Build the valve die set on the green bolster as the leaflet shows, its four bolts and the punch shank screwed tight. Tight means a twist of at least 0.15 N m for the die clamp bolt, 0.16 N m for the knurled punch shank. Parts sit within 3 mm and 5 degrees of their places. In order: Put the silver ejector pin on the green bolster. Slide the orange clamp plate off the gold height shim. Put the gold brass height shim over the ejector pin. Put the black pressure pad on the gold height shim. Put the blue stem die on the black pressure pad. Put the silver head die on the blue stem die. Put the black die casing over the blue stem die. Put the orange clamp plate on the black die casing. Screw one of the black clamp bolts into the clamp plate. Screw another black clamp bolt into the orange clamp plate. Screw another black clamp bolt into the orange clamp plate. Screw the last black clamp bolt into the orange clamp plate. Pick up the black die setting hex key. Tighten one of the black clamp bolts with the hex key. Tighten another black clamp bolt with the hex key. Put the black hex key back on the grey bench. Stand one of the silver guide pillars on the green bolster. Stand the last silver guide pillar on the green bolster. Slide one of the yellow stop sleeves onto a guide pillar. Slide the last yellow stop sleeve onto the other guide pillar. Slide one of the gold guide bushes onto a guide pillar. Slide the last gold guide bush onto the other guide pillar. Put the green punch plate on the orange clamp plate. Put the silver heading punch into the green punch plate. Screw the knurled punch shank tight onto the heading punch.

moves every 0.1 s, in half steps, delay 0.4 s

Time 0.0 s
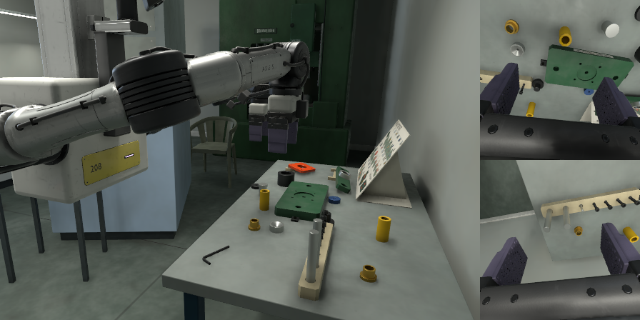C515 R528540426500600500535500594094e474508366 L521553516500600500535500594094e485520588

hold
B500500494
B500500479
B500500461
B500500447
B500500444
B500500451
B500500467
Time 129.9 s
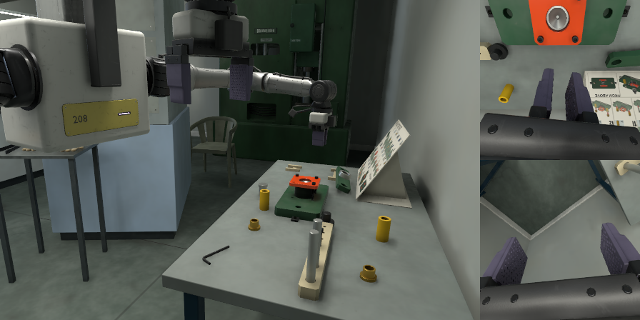C515 R493510367500600500576500565094e424480326 L573561526501600500552500586028e507508573

L479506396
L479508396
L479512396e540508443
L477516396
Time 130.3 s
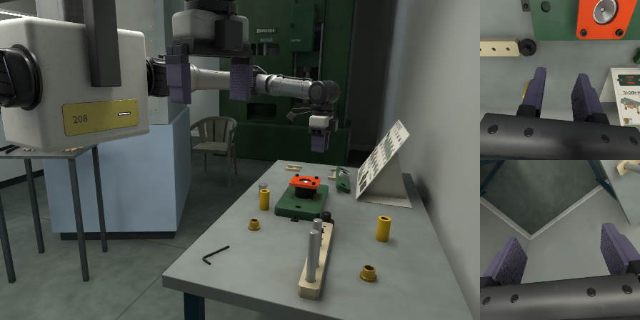C515 R493510367500600500576500565094e424480326 L568561504500600500552500586035e514510565

L479520398
L479526400
L479532400
L478538404
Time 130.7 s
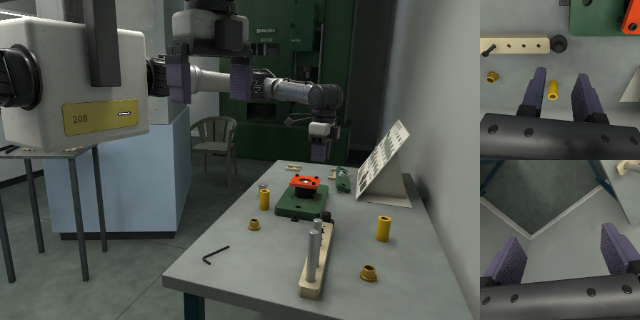C515 R493510367500600500576500565094e424480326 L564563484500600500552500586035e521512556

L480550410
L481560419e517528429
L485572431498500500500e510532439
L489578449e503536452
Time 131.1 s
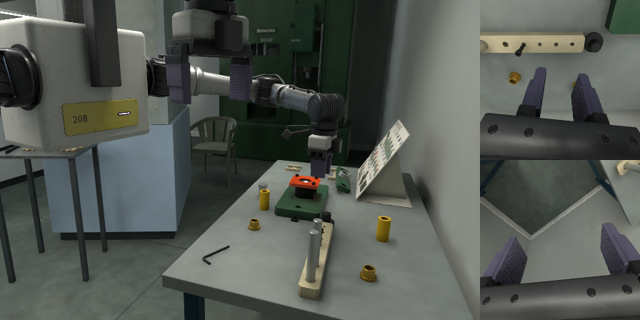C515 R493510367500600500576500565094e424480326 L559570460500600500552500586035e530518537

L494572474
L497554488
L500528498
L500510500
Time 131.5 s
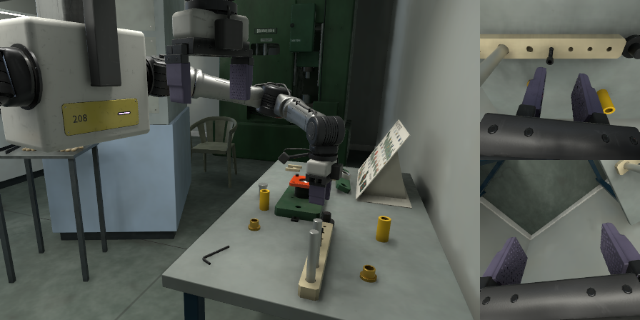C515 R493510367500600500576500565094e424480326 L556583447500600500552500586035e532523525

hold
hold
L508512495
L515524491
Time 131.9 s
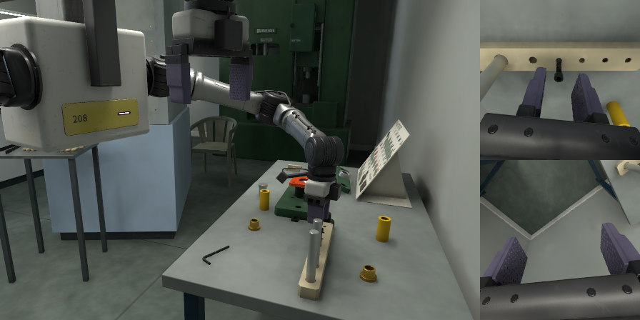C515 R493510367500600500576500565094e424480326 L555593444500600500552500586035e531529521

L511530491
L504526496
L500518500
hold
hold
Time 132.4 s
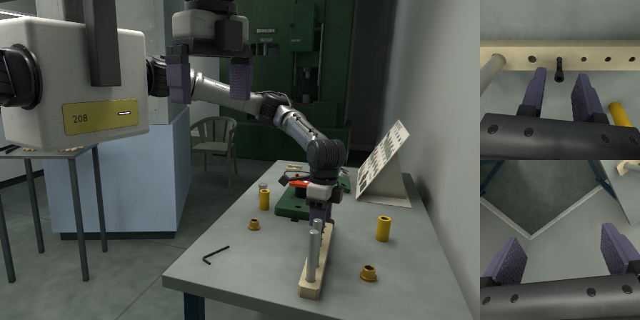C515 R493510367500600500576500565094e424480326 L557595443500600499552501586035e531530519

hold
L500498500500500500465
hold
hold
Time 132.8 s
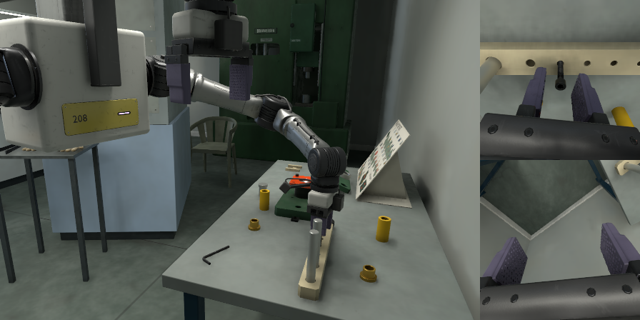C515 R493510367500600500576500565094e424480326 L557599443500600499552500586035e531532518

hold
hold
hold
hold
hold
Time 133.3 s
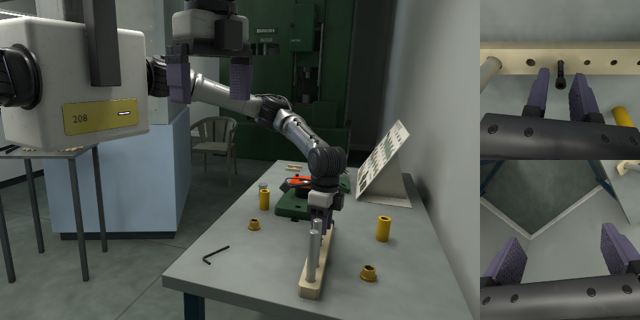C515 R493510367500600500576500565094e424480326 L557599443500600499552500586019e531532518

L500490500
L500470500
L502450504
L501440508500496500500
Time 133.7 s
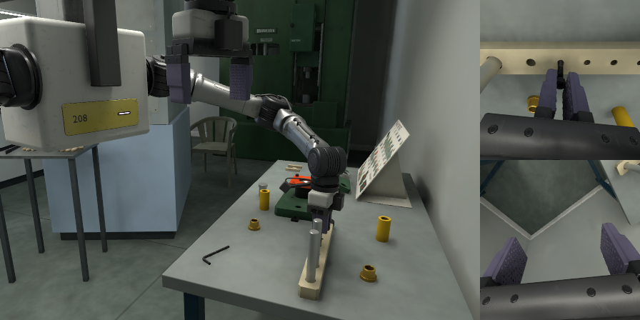C515 R493510367500600500576500565094e424480326 L557599443500600499552501586012e531532518

L498436528502492500500e504462532
L496436560502486502500
L496448586500482502500
L495462602500478500500
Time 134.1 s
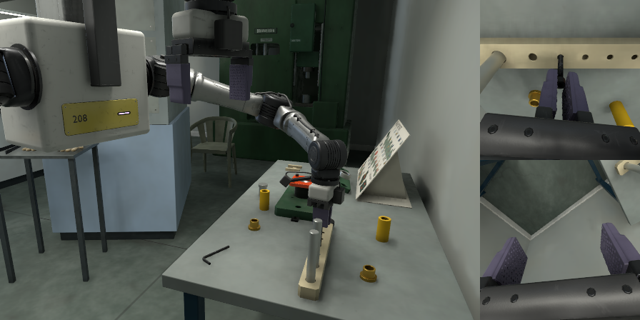C515 R493510367500600500576500565094e424480326 L557591443500600499552500586011e532528520

L493472606500476500500
L493480610500472502500
L494484612500470502500
L494488612502470500500
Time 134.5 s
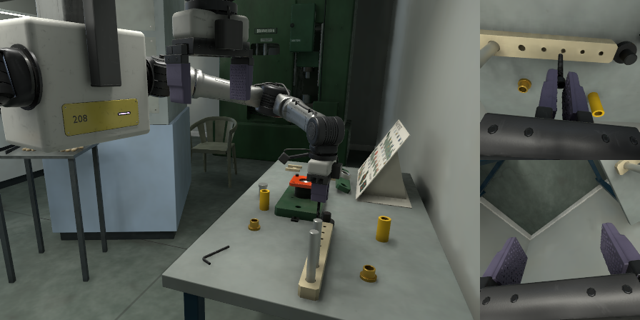C515 R493510367500600500576500565094e424480326 L557580454500600500543500590011e531522531

L495492610502472500500
L495494610500472500500
L494496612500472500500
L492498612500474500500
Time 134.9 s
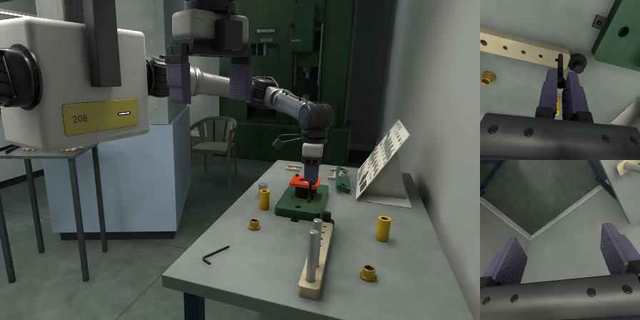C515 R493510367500600500576500565094e424480326 L555575480500600499522501598011e520517556

L493500608500476500500
L495504606500478500500
L496508594502484500500
L495514570502490500500
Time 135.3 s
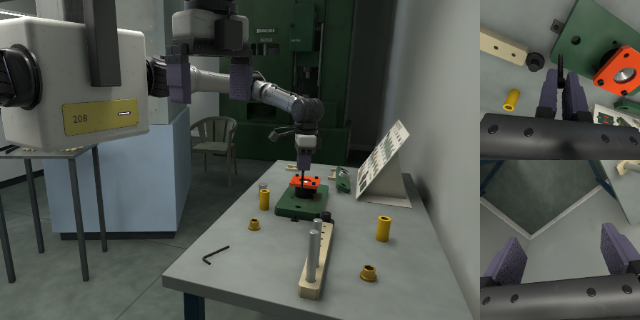C515 R493510367500600500576500565094e424480326 L554574504500600500502500600011e507511572

L497512540500494500500
L499506516
hold
hold
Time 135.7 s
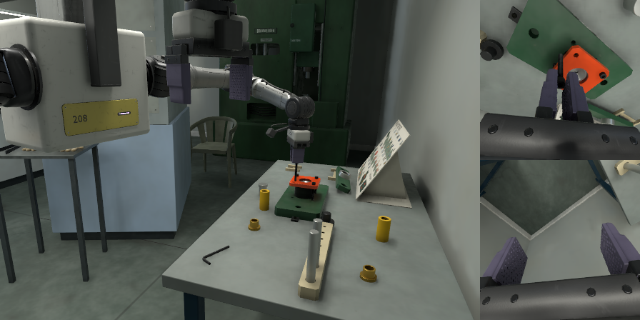C515 R493510367500600500576500565094e424480326 L553575523500600500489500599011e499507580

hold
L500502500498500500500
L502504500496500500500
L502508500
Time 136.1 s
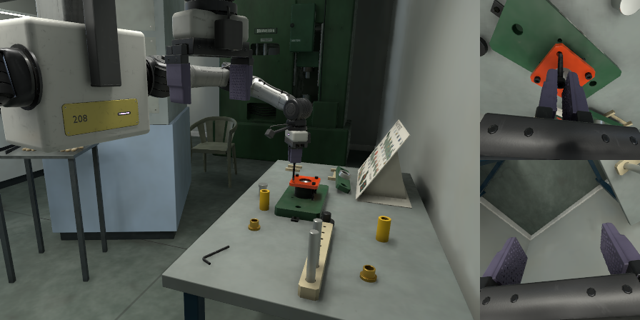C515 R493510367500600500576500565094e424480326 L553576528500600500486500599011e496506582

L500510500
L500512500
L500510500
L500506500
hold
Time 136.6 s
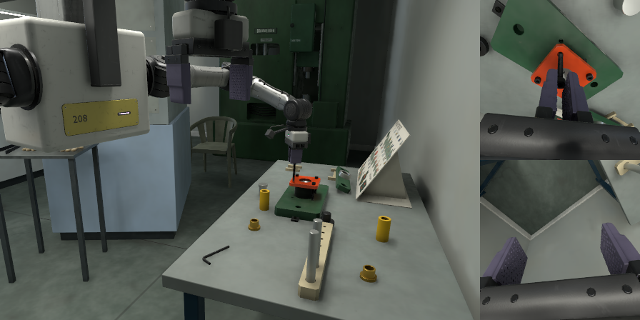C515 R493510367500600500576500565094e424480326 L553577528500600498486502599011e496506582

hold
hold
L500516500
L500532500
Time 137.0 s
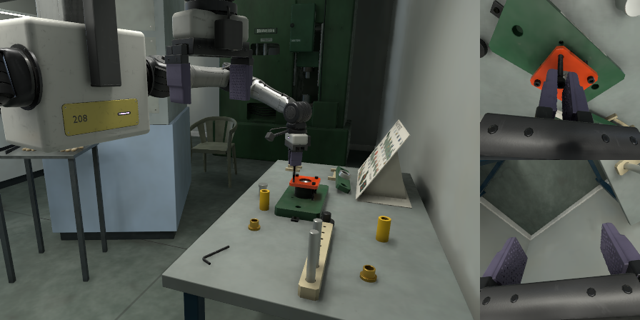C515 R493510367500600500576500565094e424480326 L553579528500600498486502599011e496506582

L498544500
L500546500
L500538500
L500526500
L500514500
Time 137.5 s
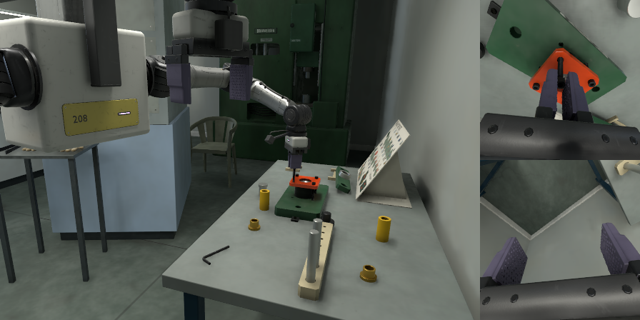C515 R493510367500600500576500565094e424480326 L553583528500600498486502599011e497507581

hold
hold
hold
L500500500
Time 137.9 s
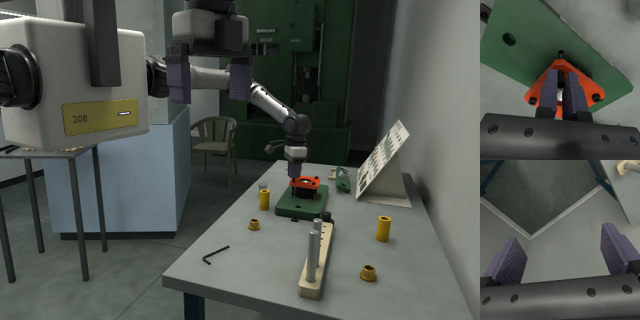C515 R493510367500600500576500565094e424480326 L553591528500600498486502599011e499509579

L500502500
L500506500
L500508500
L500508500
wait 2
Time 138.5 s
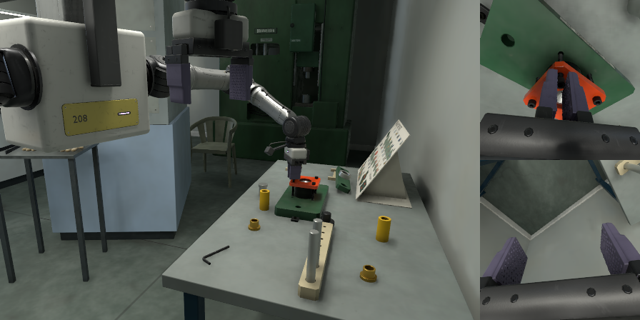C515 R493510367500600500576500565094e424480326 L553591528500600498486502599011e499509579

L500500500502528500500
L500500500504558500500
L500500500502588500500
L500500500500600500500
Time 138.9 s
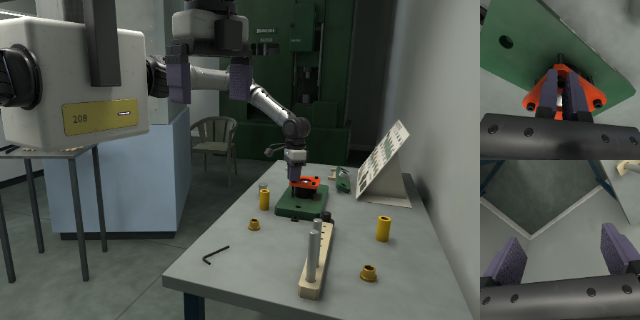C515 R493510367500600500576500565094e424480326 L553593528500600498486502599011e500510579

L500500500500568500500
L500500500500526500500
hold
hold
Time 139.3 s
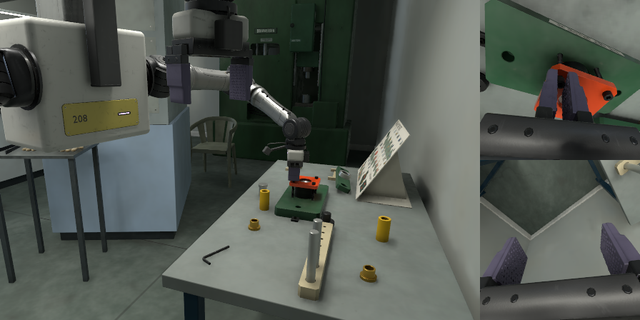C515 R493510367500600500576500565094e424480326 L553593528500600500533500594011e500510579

L500506500500500500510
L500512500500500500505
hold
L500512502
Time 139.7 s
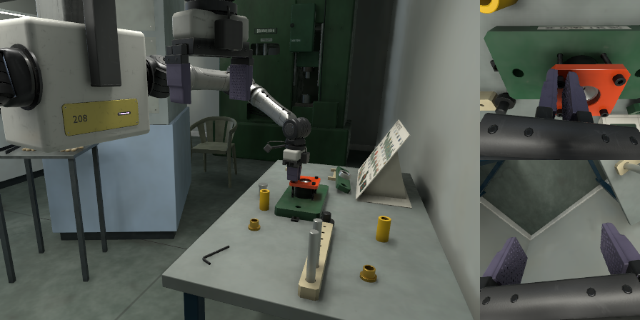C515 R493510367500600500576500565094e424480326 L553593528500600500552500585011e500510579

L502510504
L500510506
L493504518
L480500523
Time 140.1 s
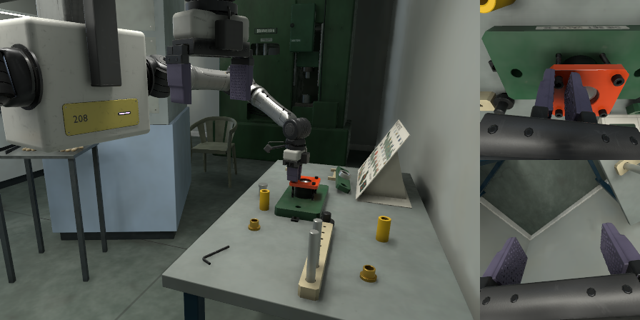C515 R493510368500600500576500565094e424480326 L553593529500600500552500585021e500510579

L473500510
L482498493
L516498473
L547500463
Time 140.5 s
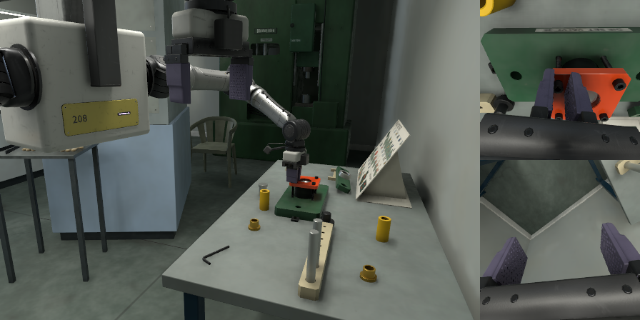C515 R493510367500600500576500565094e424480326 L551594530500600499552501585017e499509580

L546500477
L524500504
L484500529
L455500537
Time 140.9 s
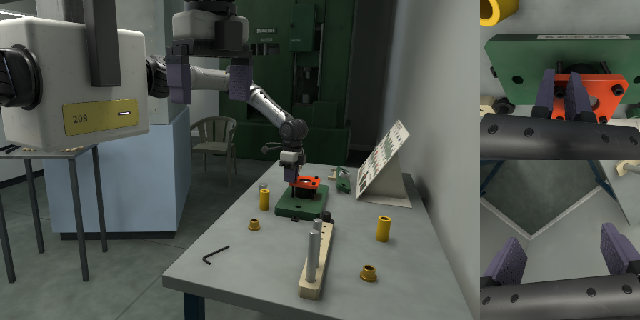C515 R493510368500600500576500565094e424480326 L552594528500600500552500586017e499510579

L454500523
L478498497
L516498473
L545500463e538518472
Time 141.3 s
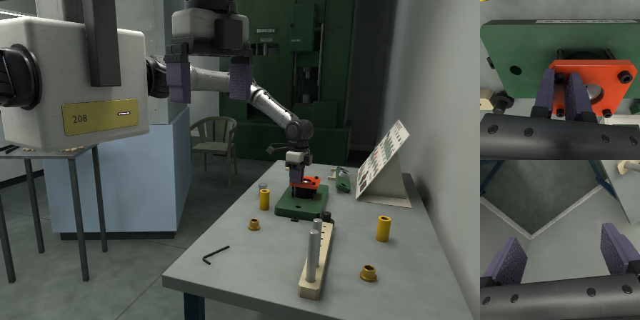C515 R493510367500600500576500565094e424480326 L552594529500600499552501585017e499510579

L546500477
L526498502
L484502529
L453500539
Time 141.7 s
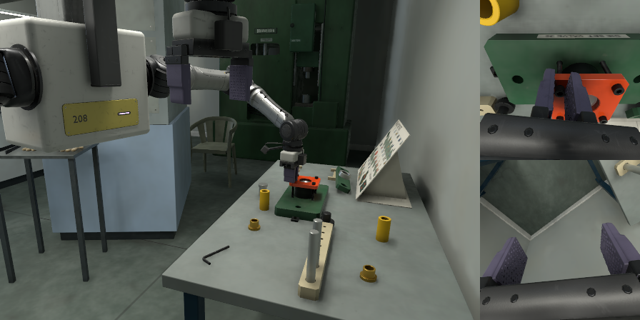C515 R493510368500600500576500565094e424480326 L553595528499600501552499586017e501511578

L454500523
L476500496
L518500471
L547500463
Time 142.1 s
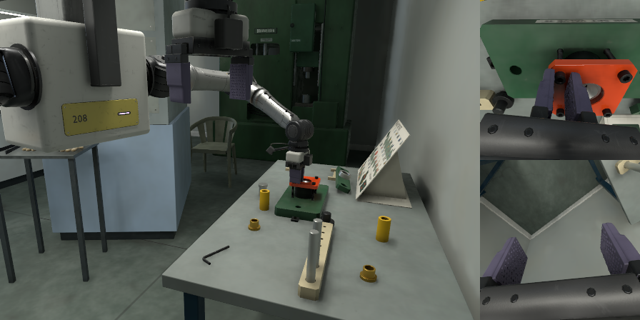C515 R493510367500600500576500565094e424480326 L554594528500600499552501585017e502511577

L546500477
L524498504
L484498529
L455500537
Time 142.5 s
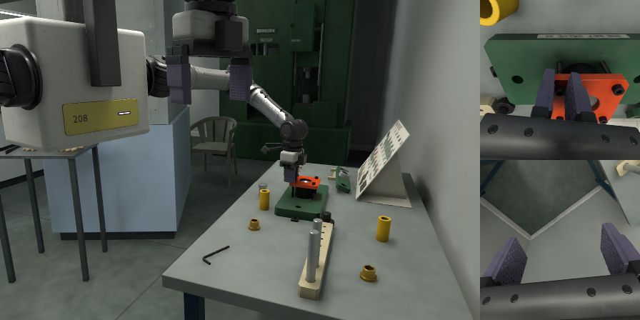C515 R493510368500600500576500565094e424480326 L553594527500600501552500586017e501511578

L456500523
L478500497
L516500473
L544500465
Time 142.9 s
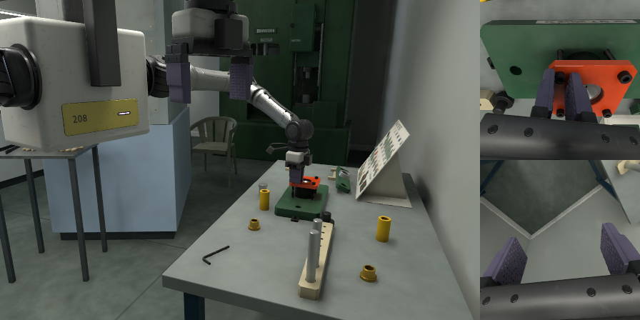C515 R493510367500600500576500565094e424480326 L552594529500600499552501585017e499510579

L546500479
L524500504
L484500529
L453500537
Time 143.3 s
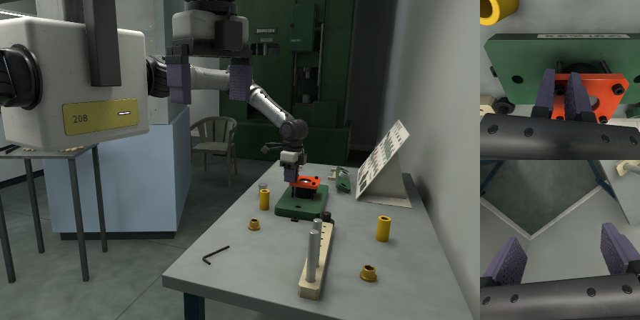C515 R493510368500600500576500565094e424480326 L552594528500600501552500586017e499510579

L454500523
L476500498
L516500473
L547500463
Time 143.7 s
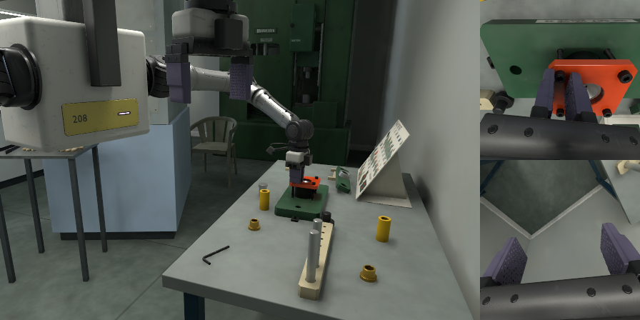C515 R493510367500600500576500565094e424480326 L554594528500600499552501585017e501511578

L548500477
L528500500
L495500514
L473500514
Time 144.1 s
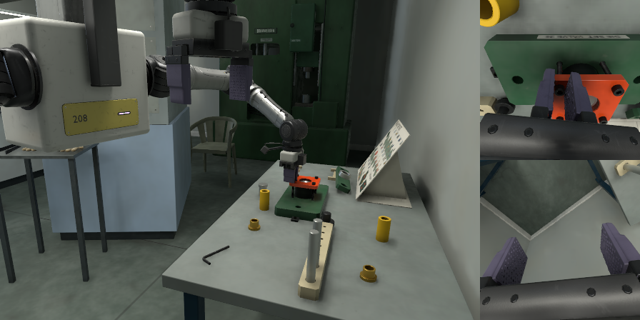C515 R493511368500600500576500565094e424480326 L553594528500600501552499586017e501511578

L475500512
hold
hold
hold
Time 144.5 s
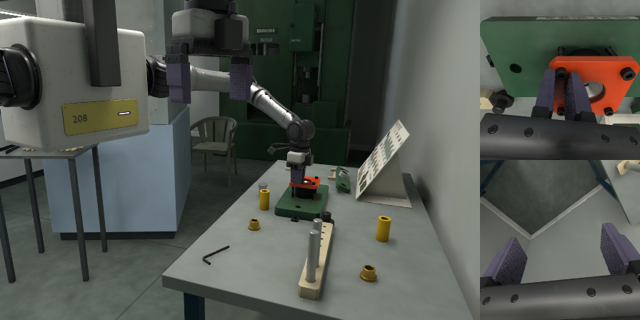C515 R493510367500600500576500565094e424480326 L555594527500600500552500585016e502512577

L496484496500498500506
L491470489502496502500
L474470468504492502500
L456480443508486505500
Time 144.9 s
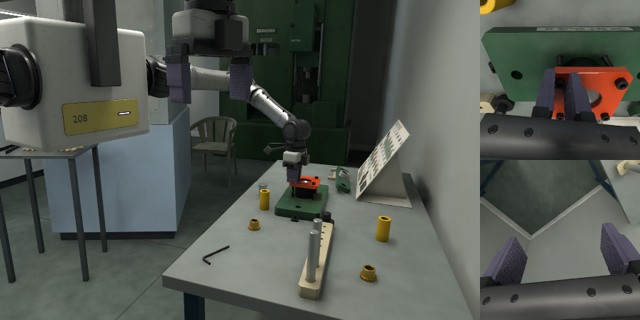C515 R493510367500600500576500565094e424480326 L553594528500600500552500585016e500510578

L439488422510480507500
L434494413510474505500
L432498411512468503500e541520463
L432502413512464501500
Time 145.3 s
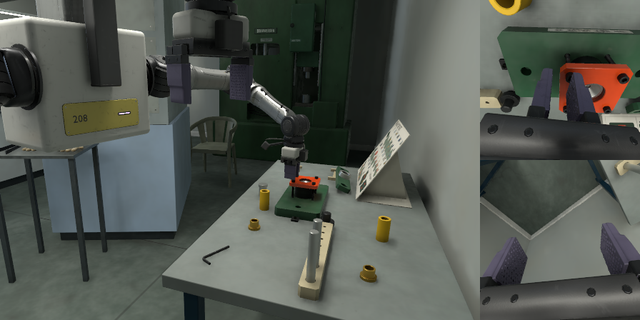C515 R493510367500600500576500565094e424480326 L549589524499600502548499588022e500510579

L436502413510462499500
L435504417508462497500
L439504422504462494500
L441504422503462492500
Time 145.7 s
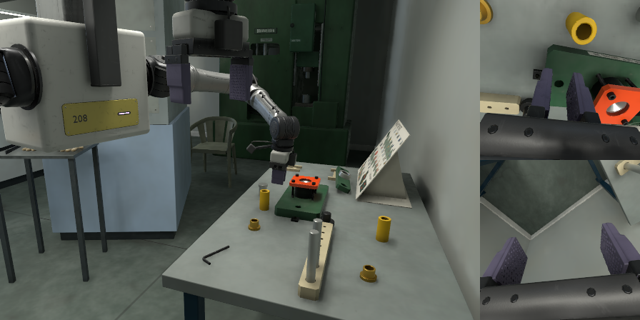C515 R493510367500600500576500565094e424480326 L533588503495599510526492596022e508514571

L443506422501462492500
L443508422499462492500e535536434
L441512422496462494500e531538430
L441514420494462494500e527544424
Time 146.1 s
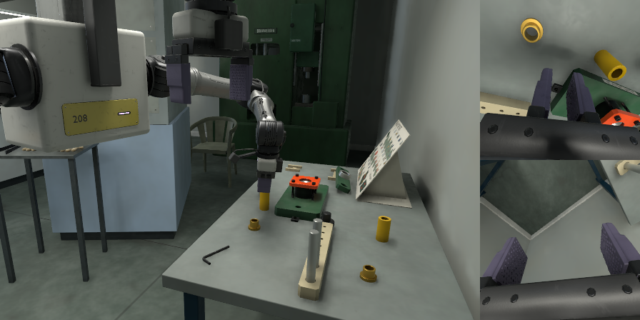C515 R493510367500600500576500565094e424480326 L520589486495599513498487599022e517522559

L439516418492462493500e521550419
L438520416492462493500
L436526413492462495500
L436536413492464497500
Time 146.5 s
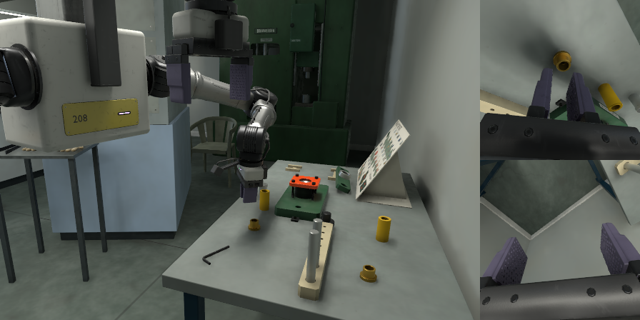C515 R493510367500600500576500565094e424480326 L507591469498599510470490595022e524531544

L441550420492468497500
R500500500 L448560432492474497500e481562429
L465560456494482498500e481546457
L483552479496488500500e483530481
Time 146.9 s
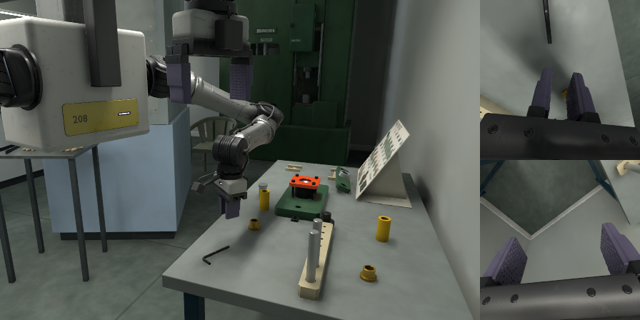C515 R493510367500600500576500565094e424480326 L496596454499600505448495585022e526540530

L494532494498494500500e488518497
L500512500
hold
hold
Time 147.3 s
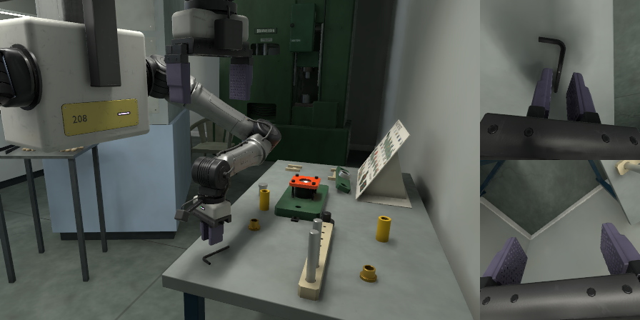C515 R493510367500600500576500565094e424480326 L486609441500600500433500575022e521555514

L502512502
L502526502
L500532502500498500500
L498526500
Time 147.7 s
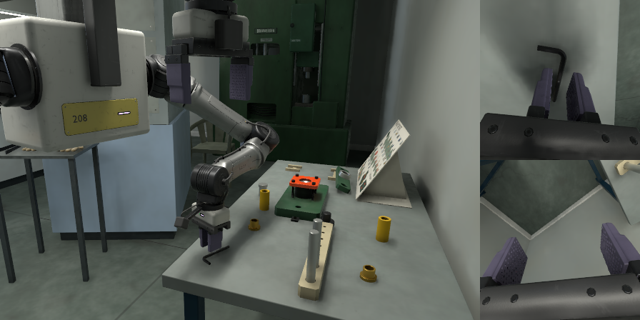C515 R493510367500600500576500565094e424480326 L486610441500600500433500574022e520556514

L500514500
hold
hold
L500500500
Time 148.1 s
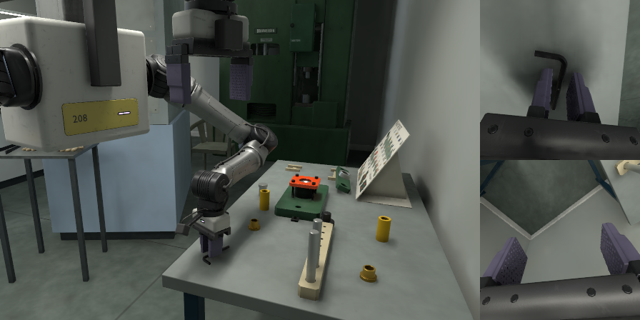C515 R493510367500600500576500565094e424480326 L486616441500600500432500574022e519557515

L498500500500500500478
hold
L500500500
hold
hold
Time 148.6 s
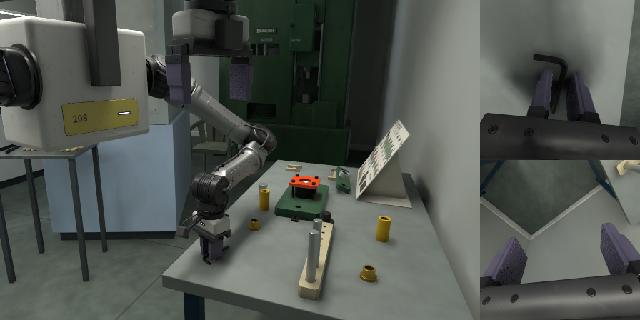C515 R493510367500600500576500565094e424480326 L486617441500600500432500574022e519558515

hold
L500496500
L502480502500504496500
L506460504501508492500
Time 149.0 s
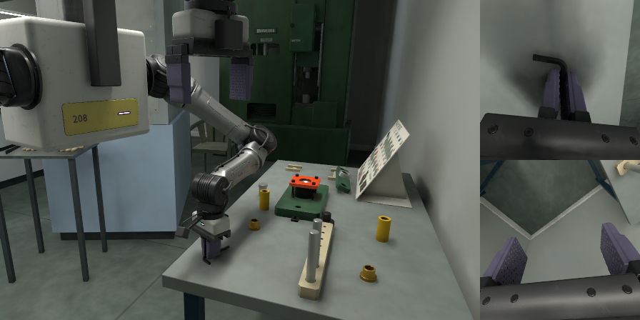C515 R493510367500600500576500565094e424480326 L486617441500600500432500574007e519558515

L515436515503516484500e524464500
L526420530505522478500e532448504
L541418547508528470500
L552426562514534467500
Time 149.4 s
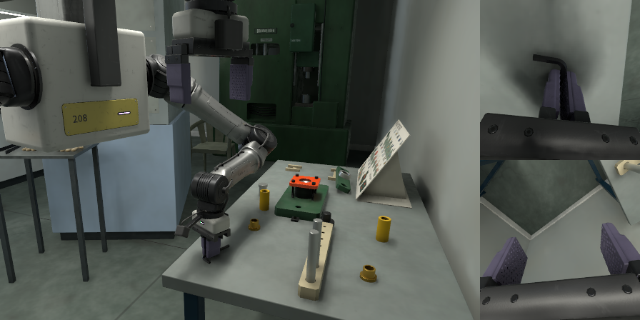C515 R493510367500600500576500565094e424480326 L486614441502600500434501575006e520556515

L561438572521538463500
L569448577527540462500e519434545
L579458572533542462500e515434543
L586464564537540462500e511438539
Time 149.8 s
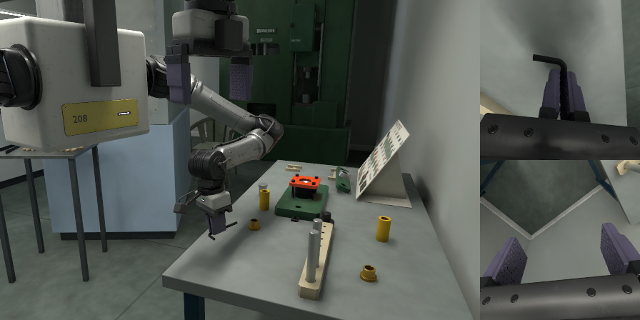C515 R493510367500600500576500565094e424480326 L491600447517599501446508584006e525548517

L586470566540540465500
L580474570544538467500
L571478577548536469500
L563480580550534471500e489460545
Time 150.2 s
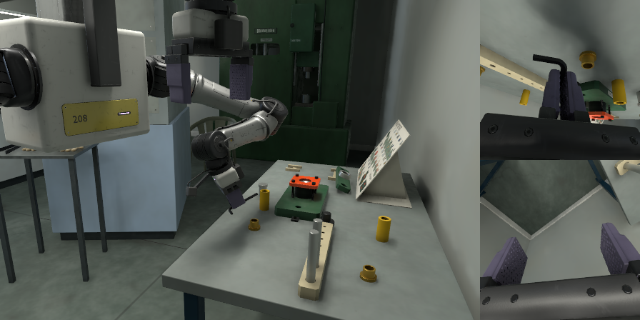C515 R493510367500600500576500565094e424480326 L506588462544589509475503597006e529534526

L554482586552532471500e485464549
L546484589554530474500
L536486593556528476500e465488572
L534488596558526478500e450498589
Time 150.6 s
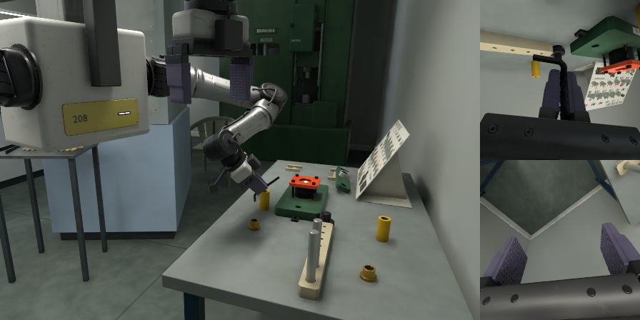C515 R493510367500600500576500565094e424480326 L523582477568571518500475597006e528524537

L544490595559522480500e440502592
L556490592559522480500e434498588
L564490589557520480500e432494580
L564492587555518482500e437490568
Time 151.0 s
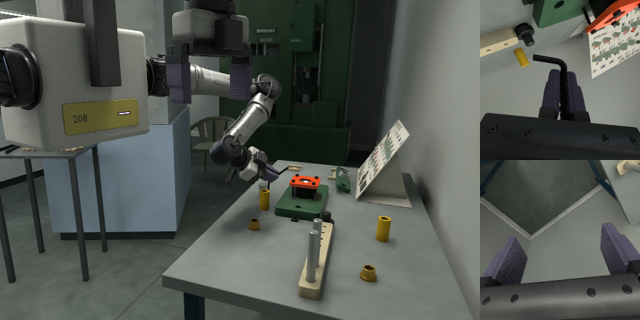C515 R493510367500600500576500565094e424480326 L534578498586545524513435575006e521518555

L564496587553514484500
L564500585547512485500
L557510576539510489500
L548520565531508492500
